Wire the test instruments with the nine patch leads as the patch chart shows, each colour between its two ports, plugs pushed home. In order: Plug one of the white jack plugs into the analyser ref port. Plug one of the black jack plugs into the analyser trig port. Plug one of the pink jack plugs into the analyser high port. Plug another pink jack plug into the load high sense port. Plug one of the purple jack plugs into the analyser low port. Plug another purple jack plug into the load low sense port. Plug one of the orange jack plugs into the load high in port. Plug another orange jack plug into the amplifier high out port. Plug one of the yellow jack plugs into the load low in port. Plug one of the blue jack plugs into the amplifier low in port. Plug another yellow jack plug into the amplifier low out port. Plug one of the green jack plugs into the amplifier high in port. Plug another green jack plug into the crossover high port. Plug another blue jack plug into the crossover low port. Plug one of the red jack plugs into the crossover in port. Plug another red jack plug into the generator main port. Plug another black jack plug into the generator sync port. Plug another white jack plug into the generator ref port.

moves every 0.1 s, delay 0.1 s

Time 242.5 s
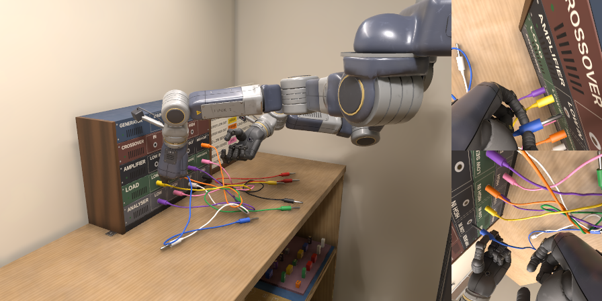C517 R499574498437473427473596488012t517528607i517566608m507544574r490541566l479539559e616573541 L464590492507551586527416547002t519466606i519443607m507455562r490457556l478458551e546534466

Lm500500501
hold
hold
hold
hold
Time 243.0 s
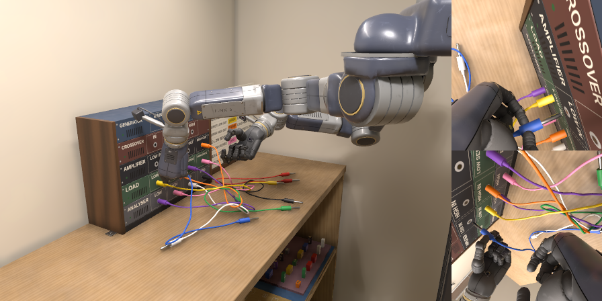C517 R499574498437473427473596488012t517528607i517566608m507544574r490541566l479539559e616573541 L464590492507551586527416547002t519466606i518443608m507455563r490457556l478458551e547534467

hold
L499499499
L497498500
L496498500
L496498500
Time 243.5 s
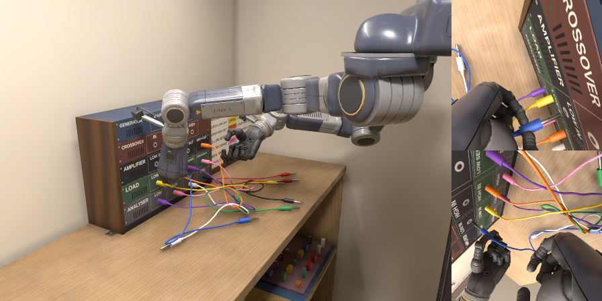C517 R499574498437473427473596488012t517528607i517566608m507544574r490541566l479539559e616573541 L463589492507551586527416547002t519466606i518443608m507455563r490457556l478458551e546534466

L496499501
L497499501
L497499500501499500500
L497499500501497501500
L498499500502496503500
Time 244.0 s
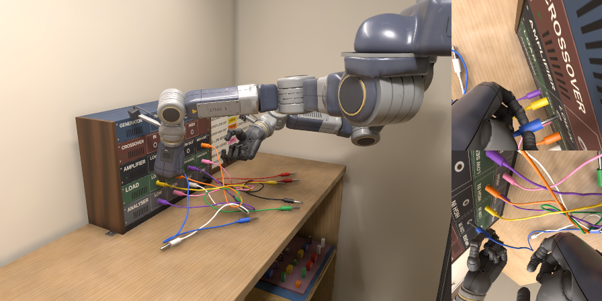C517 R499574498437473427473596488012t517528607i517566608m507544574r490541566l479539559e616573541 L461589493507550586527416547002t519466606i518443608m507455563r490457556l478458551e544534466

L498500501502495504500
L498500501502494503500e505500501
L497499500502494503500
L497499500502494503500
Lt500491496i502510495
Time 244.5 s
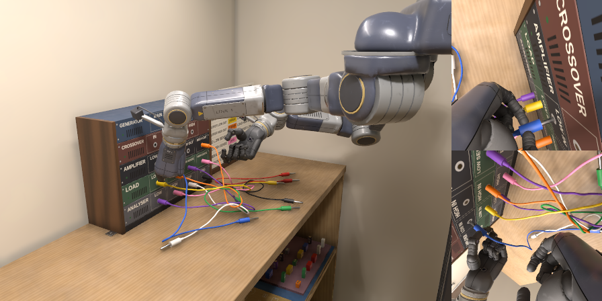C517 R499574498437473427473595488012t517528607i517566608m507544574r490541566l479539559e617573540 L459589494496547588527416547002t519466606i518442608m507455563r490457556l478458551e548534467

L498499500501499501500t500489495i502512494
Lt501487494i503513493
L499499500t502485492i503515491
Lt502483490i504517489
L497499502
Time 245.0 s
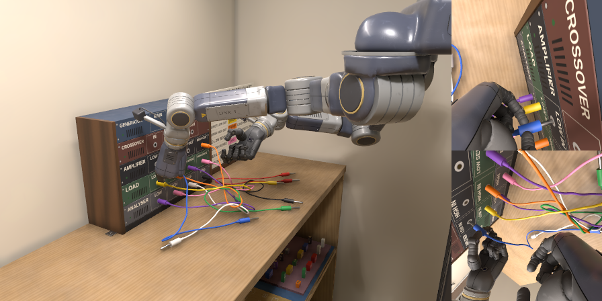C517 R499574498437473427473596488012t517528607i517566608m507544574r490541566l479539559e616573540 L459589494492546588527416547002t517465606i518442608m507455563r490457556l478458551e549535467

L495499503499501501500
L492499504
L491498505
L489498505
L488498506501500501500
